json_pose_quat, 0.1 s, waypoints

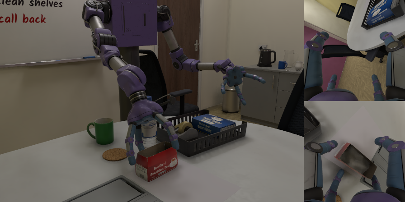R 876 -470 65, 56 -3 -83, 3 -100 5, 166, tips 0 -81 181, 93 0 179, 0 104 180, -65 0 179. L 708 276 153, 81 -51 -29, -57 -78 -24, 195, tips 0 110 179, 110 0 179, 0 -110 179, -110 0 179. Camera 1499 -977 456, -76 60 -26, 62 78 -2
{"right": {"position": [0.876, -0.470, 0.065], "rotation": [0.021, 0.956, 0.022, 0.292], "gripper": 0.166, "thumb": [0.000, -0.081, 0.181], "index": [0.093, 0.000, 0.179], "middle": [0.000, 0.104, 0.180], "ring": [-0.065, 0.000, 0.179]}, "left": {"position": [0.708, 0.276, 0.153], "rotation": [0.089, 0.738, -0.318, 0.589], "gripper": 0.195, "thumb": [0.000, 0.110, 0.179], "index": [0.110, 0.000, 0.179], "middle": [0.000, -0.110, 0.179], "ring": [-0.110, 0.000, 0.179]}}

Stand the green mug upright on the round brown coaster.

{"right": {"rotation": [0.021, 0.957, 0.024, 0.289], "gripper": 0.171, "thumb": [0.000, -0.085, 0.179], "index": [0.093, 0.000, 0.178], "middle": [0.000, 0.105, 0.179]}}
